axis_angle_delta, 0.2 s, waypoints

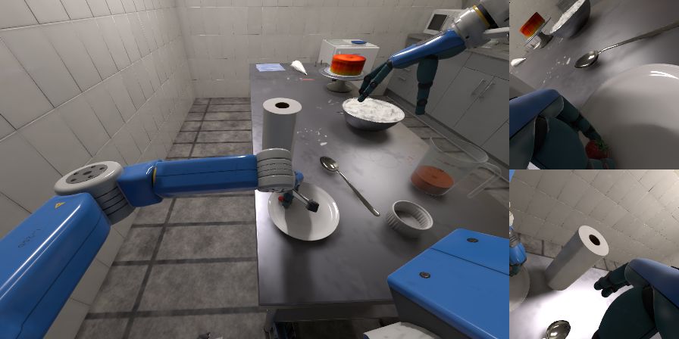R 476 -403 1124, 0 0 -100, 77 64 0, 96, tips 15 -12 123, 21 106 124, 4 106 125. L 442 -185 865, 0 0 -100, -76 65 0, 12, tips 15 -28 124, 15 -66 125, 6 -44 68. Base. Camera 134 -20 1298, 72 -15 -68, -20 -98 0

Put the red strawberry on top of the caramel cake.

right rotation: 0.50 -0.09 -0.86 0.3
left position: 0.0 0.1 1.2; rotation: 0.76 -0.48 0.45 0.2; gripper: 0.0; thumb: 0.0 -0.9 -0.2; index: 0.1 1.0 -0.3; middle: 0.0 -0.1 -0.5
